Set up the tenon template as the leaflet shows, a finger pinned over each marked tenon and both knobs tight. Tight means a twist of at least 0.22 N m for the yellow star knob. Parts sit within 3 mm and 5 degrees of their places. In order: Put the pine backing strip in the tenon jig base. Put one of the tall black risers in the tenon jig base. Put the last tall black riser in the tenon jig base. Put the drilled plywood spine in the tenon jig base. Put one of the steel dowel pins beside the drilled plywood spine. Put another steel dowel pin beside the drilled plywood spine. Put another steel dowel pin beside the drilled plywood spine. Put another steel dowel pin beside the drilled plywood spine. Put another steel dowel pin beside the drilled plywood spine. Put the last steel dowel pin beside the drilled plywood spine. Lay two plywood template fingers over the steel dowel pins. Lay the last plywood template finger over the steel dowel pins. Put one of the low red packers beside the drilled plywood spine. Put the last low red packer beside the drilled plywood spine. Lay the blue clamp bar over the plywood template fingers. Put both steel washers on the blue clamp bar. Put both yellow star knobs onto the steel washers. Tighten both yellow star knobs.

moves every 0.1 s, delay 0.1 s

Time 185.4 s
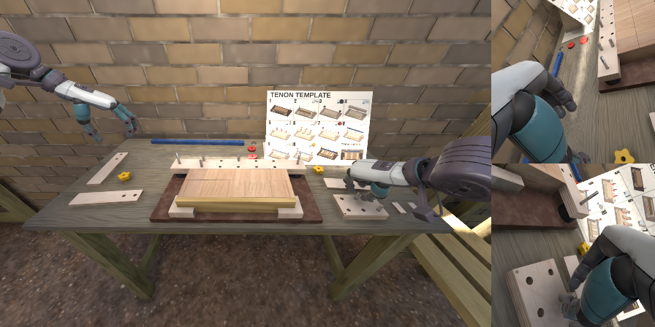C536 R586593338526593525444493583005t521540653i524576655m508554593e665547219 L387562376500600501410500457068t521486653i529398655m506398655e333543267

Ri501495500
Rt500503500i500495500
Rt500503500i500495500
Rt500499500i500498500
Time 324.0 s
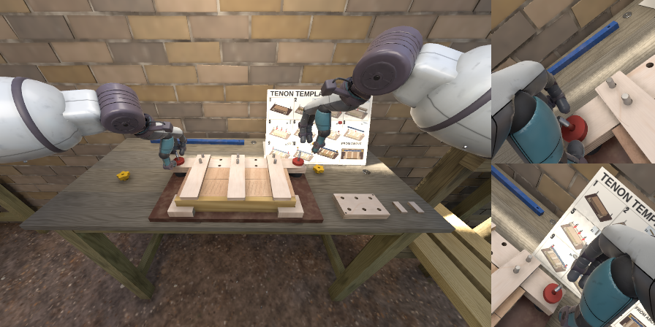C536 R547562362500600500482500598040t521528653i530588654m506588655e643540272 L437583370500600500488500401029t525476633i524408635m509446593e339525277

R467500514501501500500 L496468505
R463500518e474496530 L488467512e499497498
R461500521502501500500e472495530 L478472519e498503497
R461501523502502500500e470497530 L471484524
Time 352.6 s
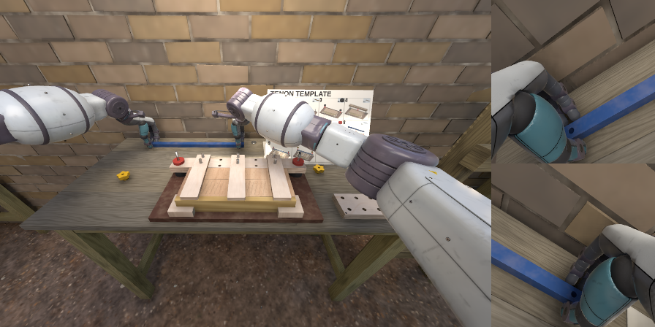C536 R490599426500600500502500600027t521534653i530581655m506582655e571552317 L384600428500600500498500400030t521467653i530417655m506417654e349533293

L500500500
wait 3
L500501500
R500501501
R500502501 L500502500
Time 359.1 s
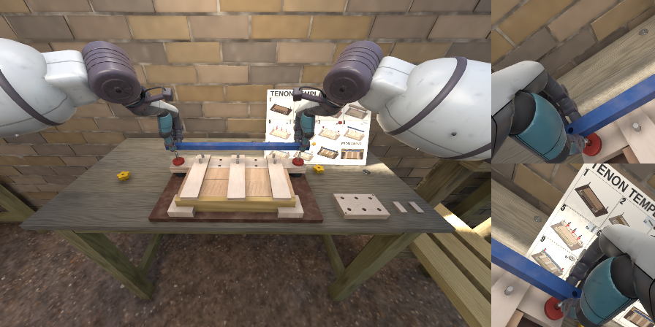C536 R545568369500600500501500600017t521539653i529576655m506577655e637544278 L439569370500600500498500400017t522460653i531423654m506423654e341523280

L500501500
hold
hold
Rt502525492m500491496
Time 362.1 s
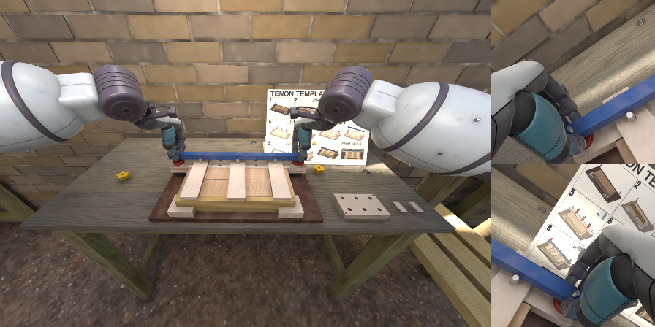C536 R545578369500600500501500600017t521539653i531576655m506577654e638549277 L438578370500600500498500400017t522461653i531423654m506423654e340526280

R500503499 L500503499
R499503499 L500502499500499500500
R499502499e501498499 L500502499
R500502499
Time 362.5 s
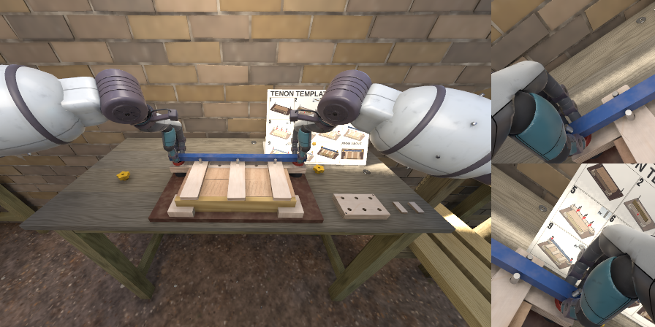C536 R545580369500600500501500600017t521539653i531576655m506577654e638549277 L438579370500600500499500400017t522460653i531423654m506423654e340526280

R500501499 L500501499
L500501499
R500502500 L500502500
hold
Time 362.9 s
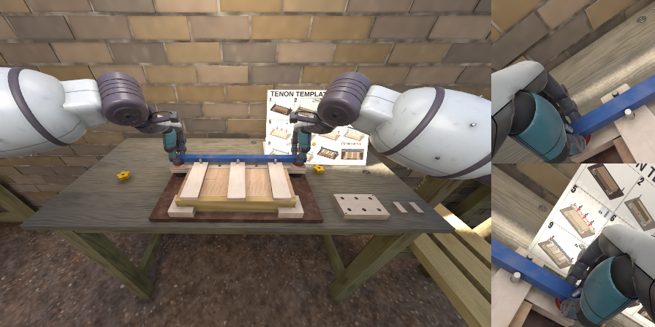C536 R545580369500600500501500600017t521539653i531576655m506576654e638549277 L439580370500600500499500400017t522460653i531423654m506423654e340527280

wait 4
Rt501512496i499491497m500496498 Lt502487496i499509497m500505498
Rt499500500i500499500m500499500 Lt500501500i500501500m500501500
Rt500499500i500501500m500501500 Li500499500m500499500
hold
Rt500500499i500501500m500501500 Lt501500500i500499500m500499500
Rt500499500i500501500m500501500 Lt500501500i500499500m500499500
Rt500496500i500505500m500505500 Lt500505500i500495500m500495500
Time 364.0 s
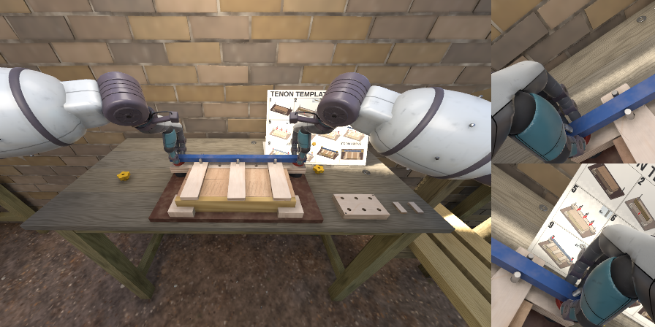C536 R545580369500600500501500600022t521536653i531578655m506579654e638549277 L438580370500600500499500400022t522463653i531421655m506421654e340527280

Rt500492500i500509499m500509500 Lt500508500i500493500m500492500
Rt500495500i499507499m500507500 Lt500506500m500494500
Ri499503500m500503500 Li499498500m500498500
hold
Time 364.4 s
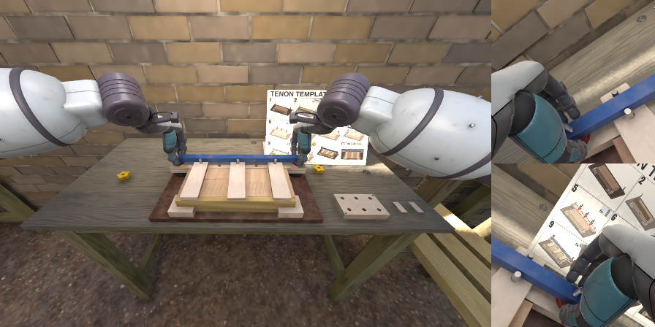C536 R545580369500600500501500600036t521530653i530586655m506586654e638549277 L438580370500600500499500400035t522470653i530414655m506414654e340527280

R500497500m500499500 L500497500
R500494500 L500494500
R500488500 L500487500
R500482500t500499500i500501500m500501500 L501481500i500499500m500499500
R504474500500502500500t500497500i500504500m500504500 L503474503500503500500t500504500i500495500m500496500
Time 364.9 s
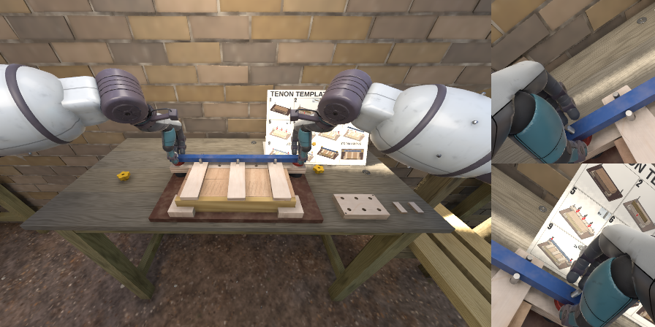C536 R545577369500600500501500600035t521530653i530586655m506585654e638547278 L438577370500600500499500400035t522470653i530415655m506414654e341526280

R510470499500504500500t500499500i500501500m500501500 L505471508500506500500t500501500i500499500m500499500e504489504
R517475497500506500500t500496500i500503500m500504500 L508475514500508500500t500504500i500497500m500497500e507488508
R522483497500507500500t500499500i500501500m500501500e509488491 L511483518500510500500t500501500i500499500m500499500
R522492497500508500500t500496500i500504500m500504500 L512491517500510500500t500505500i500495500m500496500
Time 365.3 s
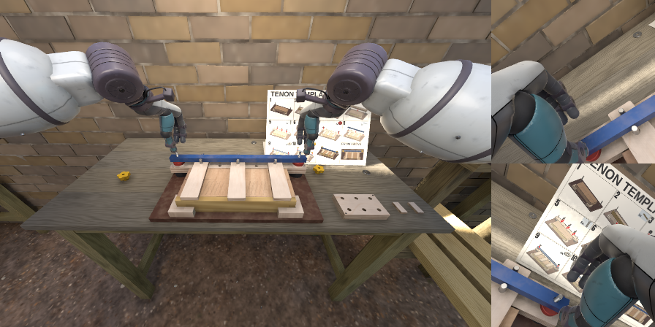C536 R550566368500600500507500600041t521527653i530588655m506589654e640542276 L441566374500600500490500400040t522472653i530412655m506411654e343522283

R518494498500507500500t501499500i500501500m500501500 L509495515500508500500t500501500i500499500m500499500
R512497498500505500500t501496500i500504500m500503500 L506498510500506500500t500504500i500497500m500496500
R507498498t500494500i500506500m500506500 L503499507t500506500i500495500m500494500
R504500499t500490500i500509500m500509500 L502500503501502499500t500509500i500491500m500491500
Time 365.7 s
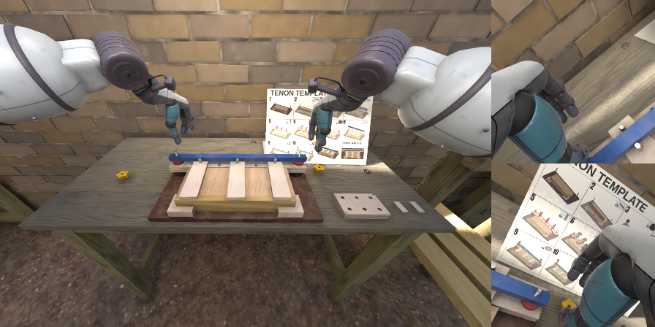C536 R557563367500600500516500599047t522525653i530592655m506592654e642541273 L444564379499600500479499402047t522476653i530408655m506408654e346520286

Rt500489500i500510500m500510500 Lt500510500i500489500m500490500
Rm500507500 L499500500500500500500
Li500496500
R500500500500501500500 L500500500t500502500
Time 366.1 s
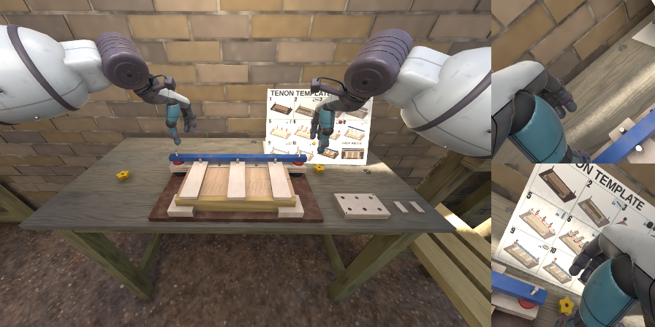C536 R557564367500600500516500599069t521513653i530603655m506602654e642541273 L445564380500600500479500402068t521486653i530397655m506397654e345521286

hold
hold
hold
Lt500502500i499497500m500503499
Lt500509501i497489501m500520490
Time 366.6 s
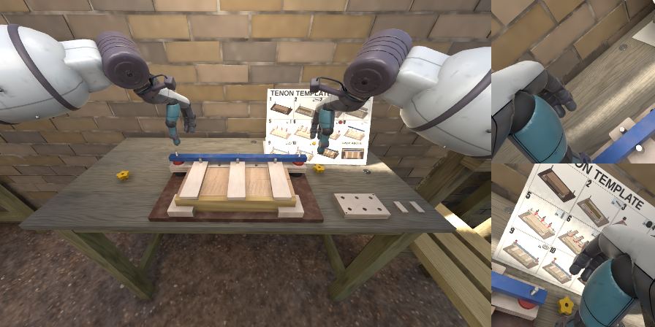C536 R557564367500600500517500599070t521513653i530603655m506603654e642541273 L445564380500600500479500402070t521487653i530396655m506397654e345521286

Lt500517501i494480500m501540470
Lt501517500i494480498m502542451
Lt500517498i495488498m502527452
Lt500511498i497493498
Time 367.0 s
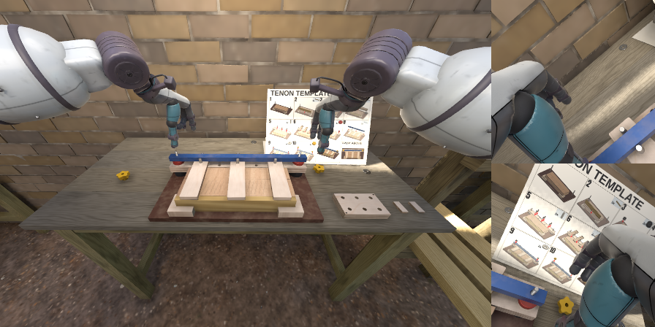C536 R557564367500600500517500599070t521513653i530603655m506603654e642541273 L445564380500600500479500402078t522507654i523374654m508444606e345521286

Lm501502489
Lm500500496
Lm500500498
Rt500498500i499503500m500497499
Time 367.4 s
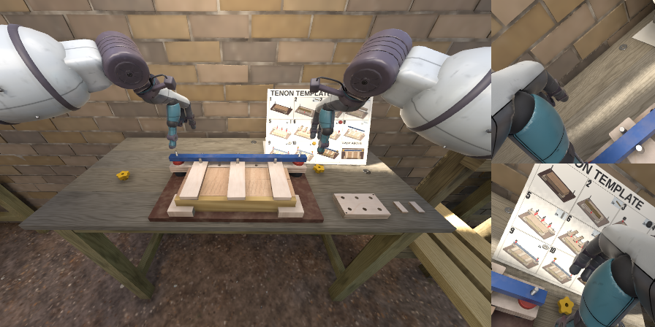C536 R557564367500600500517500599070t521513653i530603655m506603654e642541273 L445564380500600500479500402085t522513652i522370653m508446593e345521286

Rt500491501i497511501m500480490
Rt500482501i494516501m501460470
Rt500479499i493521498m502458451
Rt500484498m504474452
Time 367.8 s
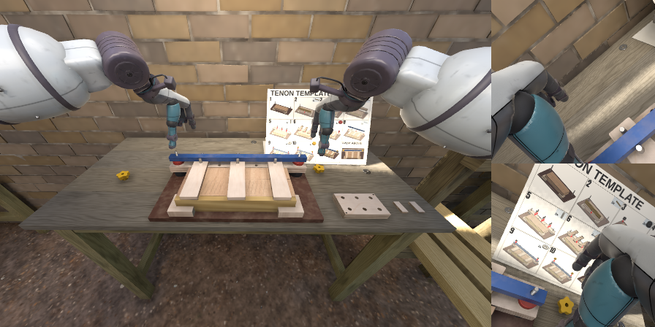C536 R557564367500600500517500599076t521496654i524621656m507564624e642541273 L445564380500600500479500402085t522514652i522370653m508446593e345521286

Rt500491498i497508497
Rt500495499i499503499
Rm500499496
Ri500503499
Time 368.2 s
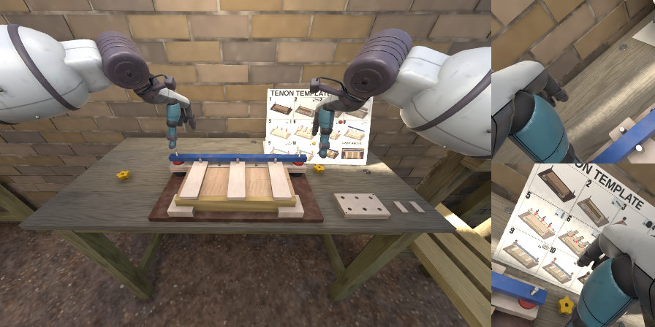C536 R557564367500600500517500599085t521486652i522628653m509555594e642541273 L445564380500600500479500402085t522514652i522370653m508446593e345521286

Rt501501500i500499500 Lt500495501i500501500
R501500500t500504501i499494501 L501500501500501500500t500491501i500504501
R503500499500501500500t500507501i500492501 L502499503500502500500t500489501i500507502
R507500499500503500500t500510501i500493500 L504500507500504500500t500489500i500506500
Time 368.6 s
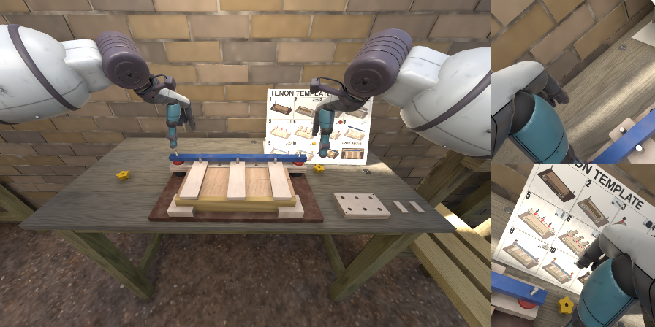C536 R558563366500600500517500598076t521490653i521619656m509554593e642541272 L445563380500600500477500403072t522505653i522379655m508446593e346521287

R512501499500504500500t500511501i500494499 L507501511500506501500t500489500i500506499
R517501500500505500500t500511500 L511502515501509501500t500489500i500508499e509496511
R521502500500507500500t500511500i500494499 L515501519501512501500t500490500i500509500e512494514
R524503501500509500500t500511500i500493500 L517502521501514501500t500490495i500510500
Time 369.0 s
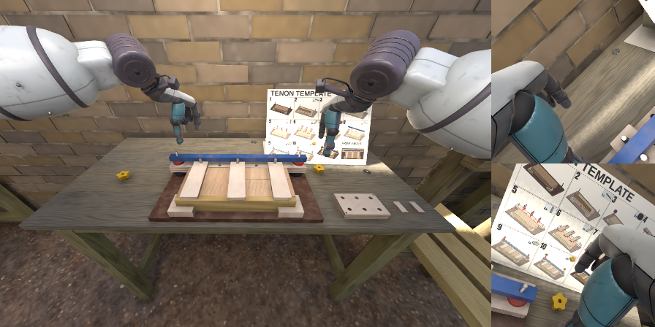C536 R564564366500600500525500597058t522504653i521611655m509554593e644541270 L449564386498600501465500406054t522492653i522388655m508446593e349519291

R526505501500510500500t500509498i500490496 L518504523501515501500t501489488i500510496
R527505501500510499500t501510491i501490490 L520505524501515501500t502490484i501510490
R527505500500510499500t502511485i502490486e507498489 L521505524501515501500i502510485
R528506500500510500500t502510482i503491484 L522505524501515501500t501494491i502509485
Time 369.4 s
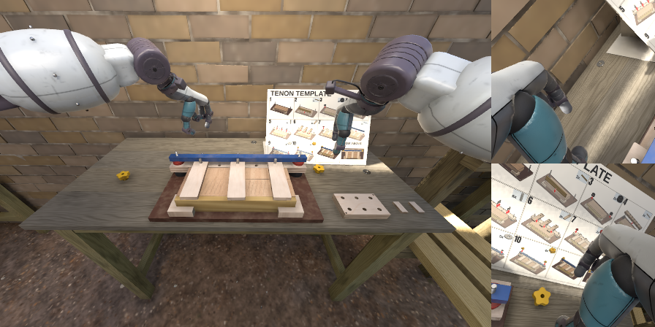C536 R575566366500600500538500592037t523518645i523597645m509554593e647542265 L457566396497600502446500416034t524479638i523403645m508446593e357520300

R528507501500510500500t501505489i502491490 L522505524501515501500t500495495i501507492
R528510501499510500500t500505494i501497495 L522507523501515501500t500491496i499501503m500500499
R527510502500510499500t500502498i499502502 L522508524502515500500t500501500i499497503m501500500
R526509502500511499500t500507498i500498499m500500498 L523508523502516500500t500501500i501502497e524505521
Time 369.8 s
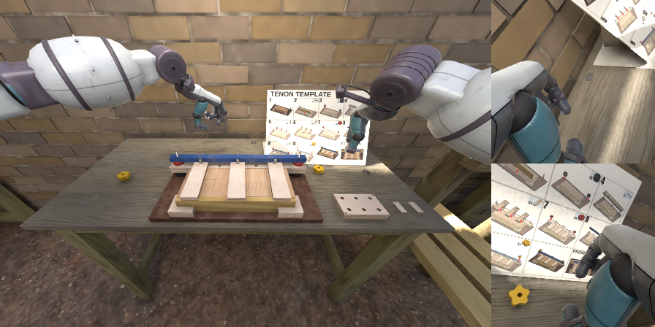C536 R587570367500600500551500586027t524526633i525591636m509554593e650544261 L467569406496600504429500430025t524472633i523407641m508446593e366522309

R525508501500511500500t500499500i500498499m500501500e504500494 L522509522501516501500t500501500i501502494
R526509503500511500500t500501500e503499495 L521508521501515501500i501502496
R526510504500512499500t500504500i500498499m500500499 L521511520501515500500t500497500m499500500
R524511505500512499500t501500500i500499500m500499500 L522512519502515500500t501493498i501506498m499500498
